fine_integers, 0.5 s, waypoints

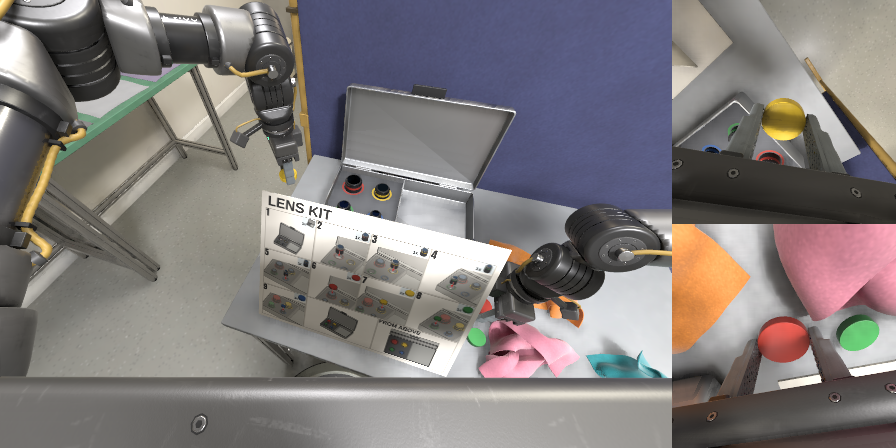R 315 -337 15, 5 17 -99, -96 29 0, 51. L 592 121 167, 0 0 -100, 92 39 0, 43. Base. Head 0 54. Camera 123 0 603, 58 0 -81, 0 -100 0
31483,-33677,1454,-17839,24117,1582,5099,59245,12101,16739,17387,26165,21,4283,0,0,0,17,9470

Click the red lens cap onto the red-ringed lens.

32202,-34818,7134,-17842,24112,1587,4103,59254,12115,16737,17383,26160,33,3303,-1,0,1,17,9468
